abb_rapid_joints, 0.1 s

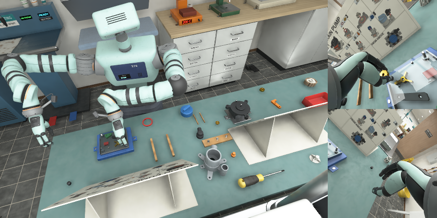R joints 119 100 -94 116 -109 67 -163, 528 -319 154, 0 0 -100, 99 17 0, 35, tips 12 16 105, 18 63 105, 3 63 106. L joints 108 28 -77 98 102 -125 154, 532 -39 69, 5 -1 -100, -94 -34 -5, 15, tips 12 -23 104, 17 -49 105, 3 -53 105. Torso joints 154. Base. Camera 973 164 738, -67 0 -74, 9 99 -8
T_ROB_R: MoveAbsJ [119.2,99.9,-94.5,116.4,-109.5,67.2,-162.5], vmax, fine, tool0;
T_ROB_R: g_MoveTo 35.2;
T_ROB_R: Set_thumb [12.4,15.5,104.7];
T_ROB_R: Set_index [17.9,63.1,105.2];
T_ROB_R: Set_middle [3.3,63.4,105.6];
T_ROB_L: MoveAbsJ [107.9,27.7,-76.9,97.9,101.6,-124.7,154.2], vmax, fine, tool0;
T_ROB_L: g_MoveTo 15.2;
T_ROB_L: Set_thumb [11.8,-22.8,104.0];
T_ROB_L: Set_index [17.1,-48.5,105.5];
T_ROB_L: Set_middle [2.5,-52.6,105.4];
Set_torso [154.5];
Set_base [0.0,0.0,0.0];

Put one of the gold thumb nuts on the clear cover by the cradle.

T_ROB_R: g_MoveTo 35.0;
T_ROB_R: Set_thumb [12.5,15.3,104.7];
T_ROB_R: Set_index [17.9,63.2,105.2];
T_ROB_R: Set_middle [3.3,63.5,105.5];
T_ROB_L: MoveAbsJ [107.7,27.6,-76.9,97.8,101.4,-124.6,154.1], vmax, fine, tool0;
T_ROB_L: g_MoveTo 0.2;
T_ROB_L: Set_thumb [14.5,-43.9,96.9];
T_ROB_L: Set_index [16.6,-35.2,100.2];
T_ROB_L: Set_middle [3.3,-44.2,102.1];
